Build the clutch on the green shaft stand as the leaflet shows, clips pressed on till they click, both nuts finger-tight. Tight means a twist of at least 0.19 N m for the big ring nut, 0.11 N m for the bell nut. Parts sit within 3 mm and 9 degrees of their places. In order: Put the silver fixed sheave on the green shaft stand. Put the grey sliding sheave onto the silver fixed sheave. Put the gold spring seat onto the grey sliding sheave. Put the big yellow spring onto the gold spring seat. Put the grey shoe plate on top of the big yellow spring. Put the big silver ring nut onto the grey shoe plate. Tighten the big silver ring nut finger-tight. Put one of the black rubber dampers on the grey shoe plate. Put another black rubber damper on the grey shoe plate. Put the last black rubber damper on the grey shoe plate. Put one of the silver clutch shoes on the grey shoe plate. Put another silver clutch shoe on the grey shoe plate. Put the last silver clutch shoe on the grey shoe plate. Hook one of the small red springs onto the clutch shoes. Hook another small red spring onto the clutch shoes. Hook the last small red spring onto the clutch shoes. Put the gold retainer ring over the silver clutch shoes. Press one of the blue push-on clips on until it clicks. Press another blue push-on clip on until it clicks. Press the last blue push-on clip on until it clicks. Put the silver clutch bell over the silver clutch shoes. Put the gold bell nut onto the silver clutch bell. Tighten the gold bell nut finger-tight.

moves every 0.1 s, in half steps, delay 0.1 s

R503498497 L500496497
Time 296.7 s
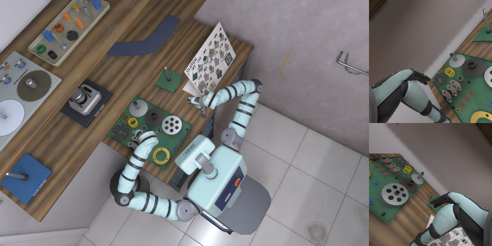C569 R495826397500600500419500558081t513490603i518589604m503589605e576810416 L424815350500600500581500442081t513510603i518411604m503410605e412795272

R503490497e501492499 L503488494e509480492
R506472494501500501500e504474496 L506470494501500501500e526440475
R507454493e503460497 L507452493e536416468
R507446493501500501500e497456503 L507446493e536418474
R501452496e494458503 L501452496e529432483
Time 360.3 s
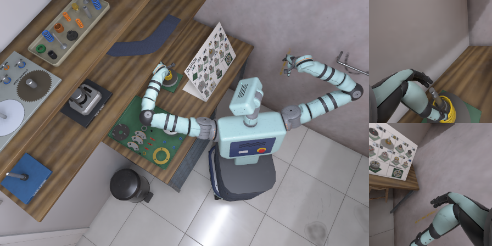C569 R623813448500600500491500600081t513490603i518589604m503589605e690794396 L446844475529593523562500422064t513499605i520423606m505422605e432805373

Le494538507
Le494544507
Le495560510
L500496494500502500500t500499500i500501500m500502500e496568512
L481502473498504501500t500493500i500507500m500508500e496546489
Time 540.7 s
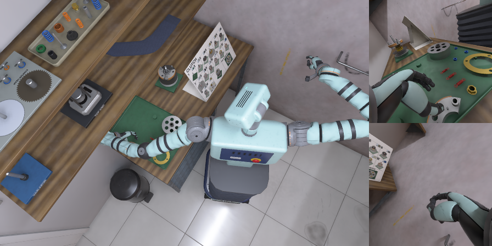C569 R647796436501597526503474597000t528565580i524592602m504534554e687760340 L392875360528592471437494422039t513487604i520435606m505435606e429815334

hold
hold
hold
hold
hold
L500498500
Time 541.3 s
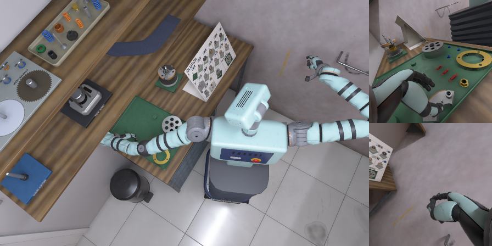C569 R647796436501597526503474597000t528565580i524592602m504534554e687760340 L392876359527591469435493424039t513487604i520435606m505435606e429815335

hold
hold
hold
L502510499
L503524498
L503526498
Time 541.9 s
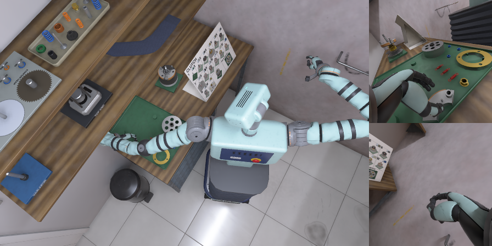C569 R647796436501597526503474597000t528565580i524592602m504534554e687760340 L392878359527591469435493424039t513487604i520435606m505435606e429817338

L502520499
L500510500
hold
hold
Lt500497501i500504500m500503500
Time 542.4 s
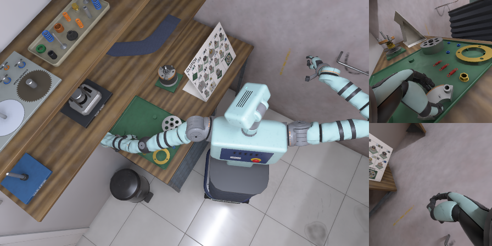C569 R647796436501597526503474597000t528565580i524592602m504534554e687760340 L392882359527591469435493424039t513487604i520435606m505435605e429818341

Lt500495501i500506500m500505500
Lt500495500i500506500m500505500
Lt500499500i500506500m500505500
Li500501500m500505500
Lt500493499i499504499m500502499
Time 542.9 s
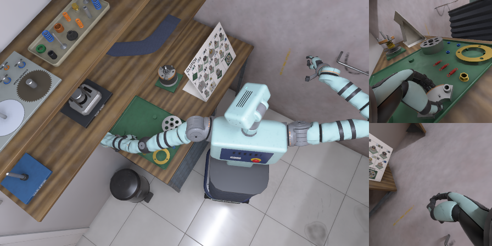C569 R647796436501597526503474597000t528565580i524592602m504534554e687760340 L392882359527591469435493424031t513485605i520441606m505441606e429818340

Lt501482496i499507498m500505498
Lt502474492i499512496m500508496
Lt502474492i499513496m500510496
L502496499i498514496m499511496
Lm499512496
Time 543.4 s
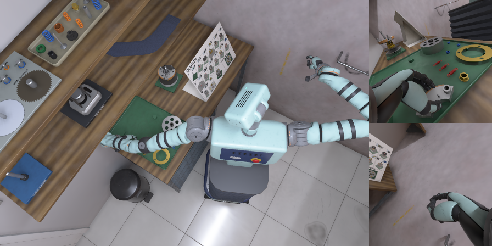C569 R647796436501597526503474597000t528565580i524592602m504534554e687760340 L392882359527591469435493424027t512481604i520441605m506441605e429818340

Lt503476492
hold
L502494499
L500484500
L502474499
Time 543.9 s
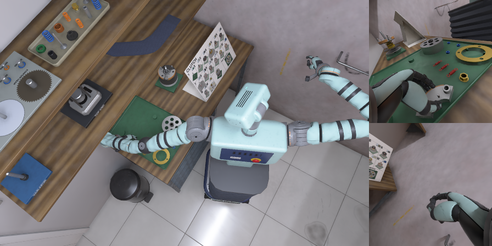C569 R647796436501597526503474597000t528565580i524592602m504534554e687760340 L392881359527591469435493424027t512481604i520441605m505441605e429818339

L503464498
L502460499
L502472499
hold
hold
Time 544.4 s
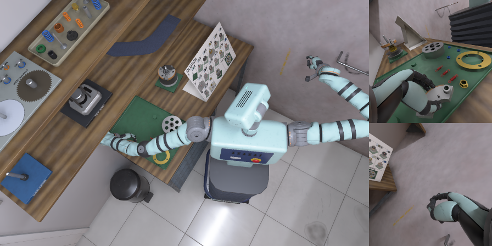C569 R647796436501597526503474597000t528565580i524592602m504534554e687760340 L392874359526591469435493424027t512481604i520441605m505441605e429815334

hold
L502474503
L505454511t504476492
L518452534500498500500
L528460560502494499500e501496487
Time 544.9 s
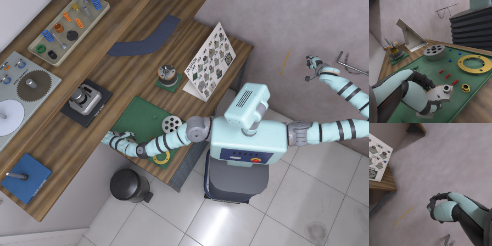C569 R647796436501597526503474597000t528565580i524592602m504534554e687760340 L394868363526591469435493424027t513481604i520441605m505442605e428812330

L536466579502492499500e502506499
L540468589502492499500
L541468593502492499500
L541468593502492499500
L541468593502490499500
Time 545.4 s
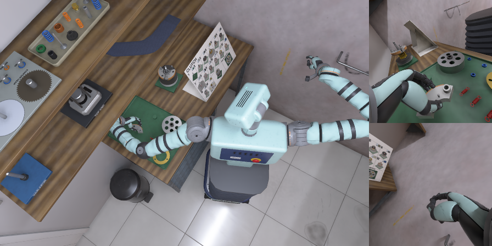C569 R647796436501597526503474597000t528565580i524592602m504534554e687760340 L404860387529591471441493420027t514481604i520441605m505442605e428812333

L541470590502490499500
L540468593503492501500
L540468593503492501500e494506545
L540468593502490499500e496506548
L540468593502490499500
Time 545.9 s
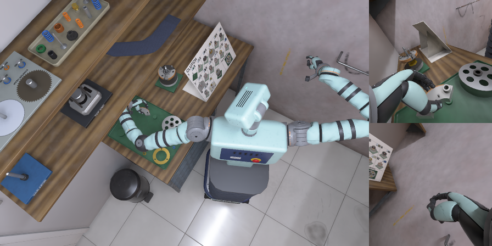C569 R647796436501597526503474597000t528565580i524592602m504534554e687760340 L416852412531591474447493415027t514481604i520441605m505442605e426812344

L540468593503492501500
L541468593503492501500
L539468592503490501500
L541468590503490501500
L542466592503492501500
